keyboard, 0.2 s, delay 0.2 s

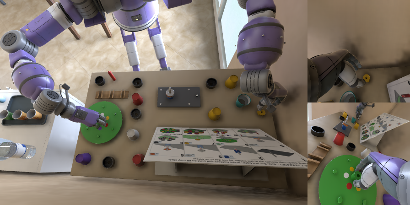R -335 684 198, 1 100 0, 95 -1 -32, 23, tips 15 26 124, 24 64 126, 6 62 125, -10 40 63. L 357 652 226, 7 98 -18, -93 0 -37, 38, tips 15 -20 125, 23 -73 126, 6 -73 126, -10 -40 66. Camera 721, -12 92 37, 99 13 0

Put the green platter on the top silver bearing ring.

R> d6 r22 w2 e1 x16 thumb 0 2 -1 index 0 -2 -1 middle 0 -1 -1 ring 0 1 -3 L> r1
